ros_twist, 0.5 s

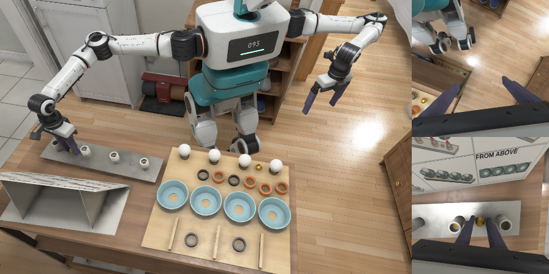R 118 -751 47, 0 0 -100, -71 -71 0, 34. L 345 250 163, 0 0 -100, 0 100 0, 128. Base. Camera 865 -495 935, -55 25 -79, 37 93 3

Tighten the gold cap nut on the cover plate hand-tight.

right_twist: {linear: {x: 0.000, y: 0.000, z: 0.000}, angular: {x: 0.00, y: 0.00, z: 2.09}}
right_gripper: {position: 0.034}
left_twist: {linear: {x: 0.000, y: 0.000, z: 0.000}, angular: {x: 0.00, y: 0.00, z: 0.00}}
left_gripper: {position: 0.128}
cmd_vel: {linear: {x: 0.000, y: 0.000}, angular: {z: 0.000}}
